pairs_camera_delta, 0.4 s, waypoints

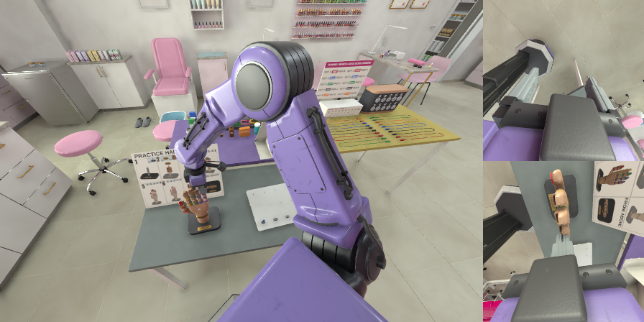R -151 114 639, 0 70 71, -22 -69 69, 1. L -493 440 170, 0 71 71, -75 -46 47, 94. Head -42 45. Camera 801, 0 -71 -71

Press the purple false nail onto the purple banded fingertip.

R: position x=+1 y=+1 z=+1 rotation rx=+0.0 ry=+0.0 rz=+0.0 grip=+18 | L: position x=+0 y=+0 z=+0 rotation rx=+0.0 ry=+0.0 rz=+0.0
